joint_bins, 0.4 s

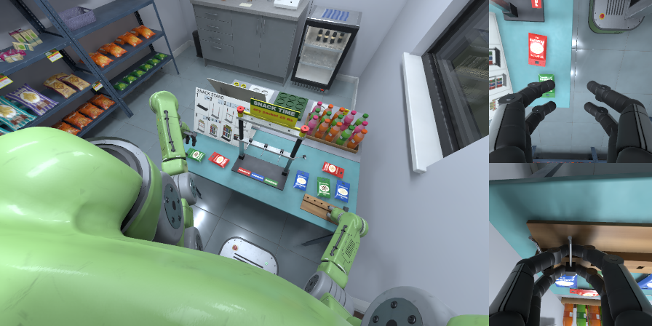R joints 21 -21 38 60 22 -56 -98, 488 -330 32, 47 -9 -88, 4 100 -8, 0, tips 18 -6 144, 18 5 143, -18 13 146, -18 -13 146. L joints 39 -17 82 45 55 -142 16, 405 463 288, 0 0 -100, -100 0 0, 45, tips 18 31 146, 18 -30 146, -18 -30 146, -18 30 146. Torso joints 832. Base. Camera 95 28 913, 47 21 -86, 40 -92 0

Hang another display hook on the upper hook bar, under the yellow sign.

128 123 133 133 129 121 131 0 128 127 128 128 129 128 128 129 128 128 127 129 128 128 128 128 128 128 128 91 128 128 128 128 128 128 128 128 128 128 128 128 128 128 128 128
